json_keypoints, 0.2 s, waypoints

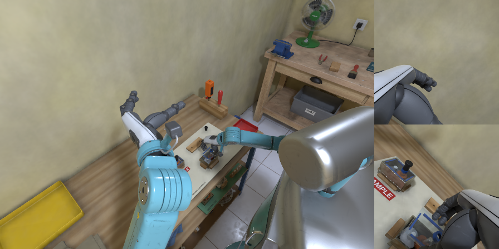R 444 -288 99, 0 0 -100, 97 -25 0, 51, tips 16 12 124, 21 78 125, 4 79 125. L 449 62 705, 16 -98 -8, -99 -17 2, 96, tips 15 12 123, 21 -106 124, 4 -106 125. Base. Camera 198 357 1021, 35 -60 -72, -88 -48 -3
{"right": {"points": [443.8, -288.2, 219.3, 409.4, -278.6, 99.3, 478.6, -296.7, 99.3], "thumb": [15.7, 12.0, 124.4], "index": [21.4, 78.4, 125.0], "middle": [4.0, 78.6, 125.1]}, "left": {"points": [429.0, 179.7, 714.2, 391.4, 52.1, 706.0, 505.8, 71.3, 703.6], "thumb": [15.1, 11.9, 123.1], "index": [21.2, -105.6, 124.3], "middle": [4.1, -106.1, 125.3]}, "base": [0.0, 0.0, 0.000]}

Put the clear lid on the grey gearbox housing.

{"right": {"points": [443.8, -287.9, 216.8, 416.8, -280.2, 96.7, 471.5, -294.5, 96.8], "thumb": [15.4, 23.1, 123.4], "index": [21.2, 71.2, 124.2], "middle": [4.1, 73.5, 124.4]}, "left": {"points": [429.0, 179.9, 714.2, 391.4, 52.3, 705.9, 505.8, 71.5, 703.5]}, "base": [-0.1, 0.2, 0.000]}
